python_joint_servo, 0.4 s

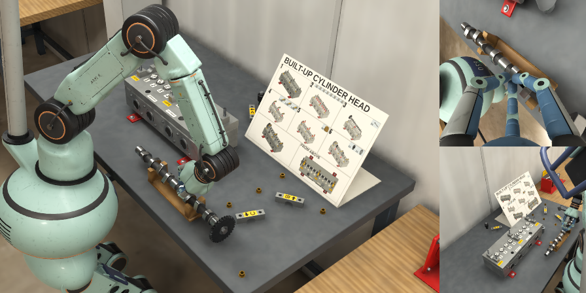R joints 60 32 118 27 65 7, 188 -222 897, 1 63 -78, 0 -78 -63, 4, tips 0 -14 147, 7 3 145, -8 4 148. Torso joints 265. Base. Camera -476 -1208 1988, 49 61 -62, 79 -62 1
arm.servo_j([1.054, 0.559, 2.063, 0.478, 1.129, 0.126])
arm.gripper.move(0.004)
arm.move_thumb(0.000, -0.014, 0.147)
arm.move_index(0.007, 0.003, 0.145)
arm.move_middle(-0.008, 0.004, 0.148)
torso.move(0.265)
base.move(0.000, 0.000, 0.000)

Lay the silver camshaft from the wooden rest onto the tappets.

arm.servo_j([1.055, 0.570, 2.057, 0.479, 1.137, 0.124])
arm.gripper.move(0.030)
arm.move_thumb(0.000, -0.028, 0.147)
arm.move_index(0.027, 0.016, 0.146)
arm.move_middle(-0.024, 0.014, 0.147)
